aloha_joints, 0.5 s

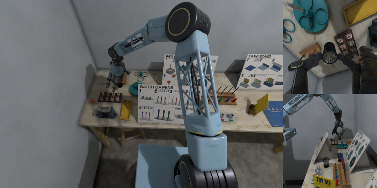R joints -8 51 38 91 -38 44 -91, 689 435 148, 6 11 -99, -88 48 0, 43, tips 0 -34 176, 30 99 175, 0 32 178, -30 99 175. Torso joints 554. Camera 14 209 896, 59 4 -81, 7 -100 0
[-0.142, 0.888, 0.672, 1.594, -0.665, 0.772, -1.585, 0.28, 0.000, -0.034, 0.176, 0.030, 0.099, 0.175, 0.000, 0.032, 0.178, -0.030, 0.099, 0.175, 0.554]

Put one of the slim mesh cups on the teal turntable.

[-0.004, 0.854, 0.621, 1.655, -0.638, 0.719, -1.564, 0.19, 0.000, -0.027, 0.174, 0.030, 0.099, 0.175, 0.000, 0.021, 0.175, -0.030, 0.099, 0.175, 0.554]
